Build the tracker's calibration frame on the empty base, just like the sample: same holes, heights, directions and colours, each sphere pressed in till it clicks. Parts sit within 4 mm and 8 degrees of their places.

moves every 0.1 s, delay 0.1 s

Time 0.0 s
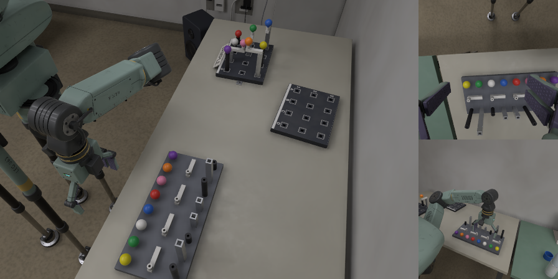C551 R431662347500600500534500594120e459633427

hold
R500497500
R500490500e500491500
R500482500e500482500
R500477500e500477500
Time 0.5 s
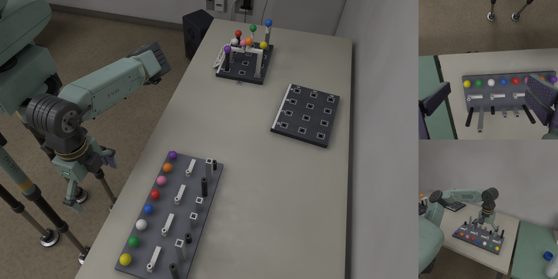C551 R432659347500600500534500594120e459631427

R500476500e500477500
R500478500e500478500
R500484500e501481501
R500492500e501489501
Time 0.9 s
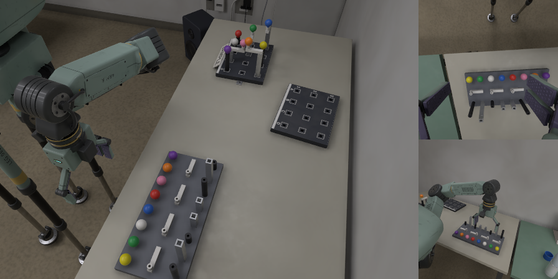C551 R431649347500600500534500594120e459621427

hold
hold
hold
hold
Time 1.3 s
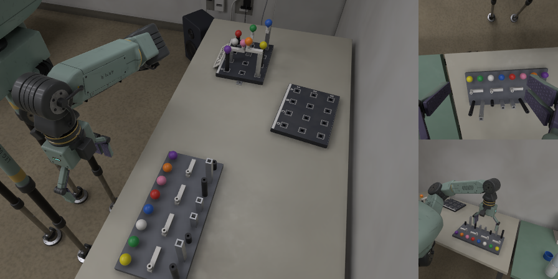C551 R432648347500600500534500594120e459619427

hold
B501502500
B504506501
B508511502
B511517502
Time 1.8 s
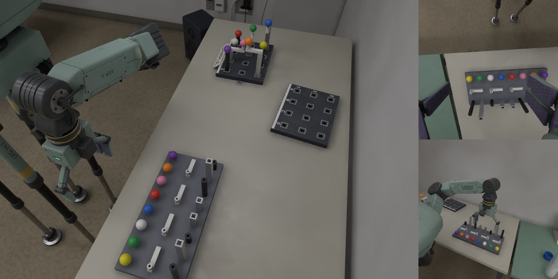C551 R432648348500600500534500594120e460619428

B514521502
B517526503
B520530504
B523534504
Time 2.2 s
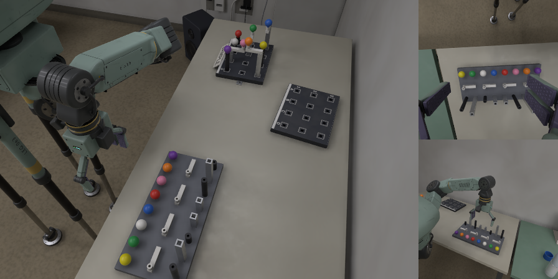C551 R441648355500600500534500594120e468619435

B524536504
B526539505
B528541505
B528542505
